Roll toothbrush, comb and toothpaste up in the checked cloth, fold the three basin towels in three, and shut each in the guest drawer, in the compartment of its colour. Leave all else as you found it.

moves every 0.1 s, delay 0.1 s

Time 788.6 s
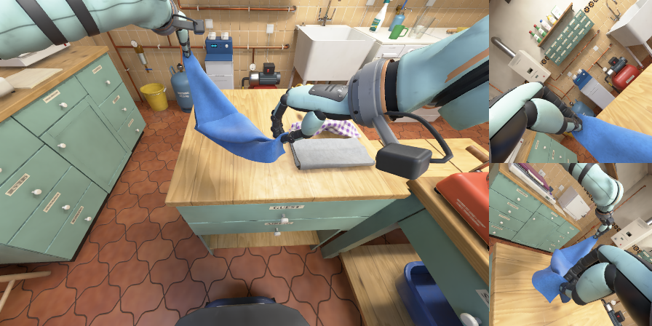C550 R519546299477596517435472571000t512536602i514550605m504547604e615520266 L461534376497592539503539408000t511465605i515464603m505459607e413514282 E497534

R497504504501501500500 L505476486
R497504504 L506476486502500500500
R498505504500502500500 L506476486
R498505504 L504476486501500500500
R498506504 L504478484502500500500
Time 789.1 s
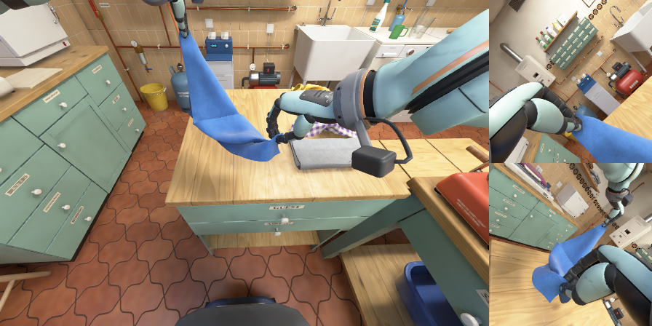C550 R518549302478596518437472572000t512536602i514550605m504547604e613522268 L464522368497591541503542409000t511465605i515464603m505459607e413507279 E497534

R497507504500501500500 L504480482502500500500
R497507505 L505479481502500500500
R497507505501501500500 L506478482
R496508505 L506479483502500500500
R496507505500501500500 L506480484
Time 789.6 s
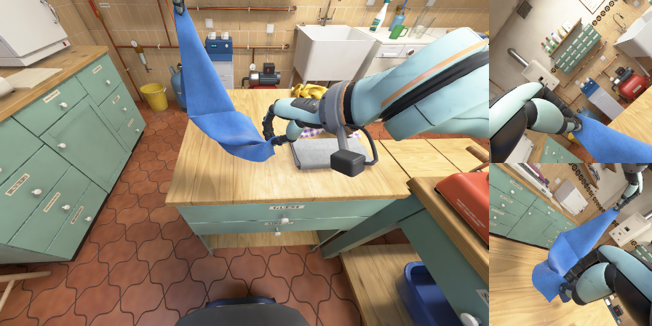C550 R517554305478596519438472573000t512536602i514550605m504547604e612524271 L467510359498590544503545411000t511465605i515464603m505459607e413502275 E497534

R496507505 L505480484501500501500
R495508506500501500500 L506479482502500501500
R496507506 L506479482502500500500
R496507505501501500500 L506480483502500500500
R496508504501502500500 L507481483
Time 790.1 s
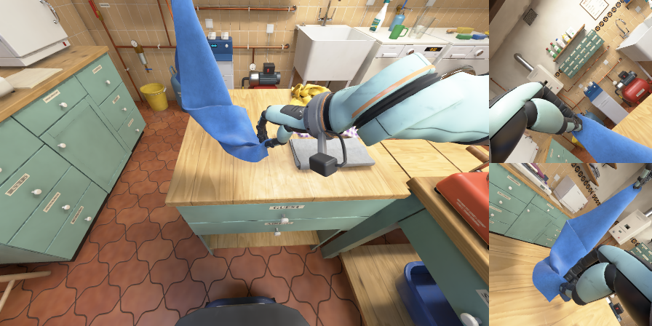C550 R515559309479596519439472574000t512536602i514550605m504547604e610528275 L470500351497588548503548412000t511465605i515464603m505459607e413496271 E497534

R496508504 L506482483501500500500
R497508503500501500500 L505482483501500500500
R497508503500501500500 L505483483501500500500
R497508504500501500500 L505483483501500500500
R496508504500501500500 L504482484
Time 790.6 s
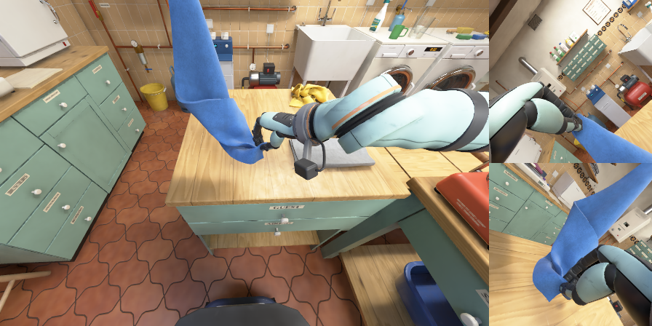C550 R513564312479596519441472576000t512536602i514550605m504547604e607531278 L473490342497587550503550413000t511465605i515464603m505459607e415491267 E497534

R496507504500501500500 L504483484501500500500e504490492
R496506504 L503484485
R497504501500501500500t502511495i502487495m500497498 L502489490501500500500
R499501500t501500500i503495498m500502500
Rt501492502i503501500m500505501
